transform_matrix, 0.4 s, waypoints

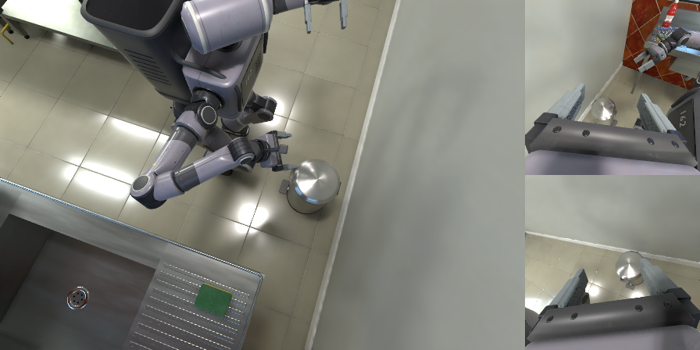R 369 -264 901, 59 48 -65, 48 -86 -20, 94. L 356 91 1078, 39 -79 -47, -92 -38 -11, 94. Camera 387 -614 1742, -8 28 -96, 94 33 1
right matrix: 0.653 0.478 0.588 0.369 0.197 -0.856 0.477 -0.264 0.731 -0.196 -0.653 0.901; gripper: 0.094
left matrix: 0.092 -0.916 0.389 0.356 -0.476 -0.384 -0.791 0.091 0.875 -0.113 -0.472 1.078; gripper: 0.094

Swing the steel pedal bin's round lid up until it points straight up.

right matrix: 0.673 0.441 0.594 0.401 0.114 -0.855 0.506 -0.256 0.731 -0.273 -0.626 0.805; gripper: 0.047
left matrix: 0.092 -0.917 0.389 0.356 -0.476 -0.384 -0.791 0.091 0.875 -0.112 -0.472 1.078
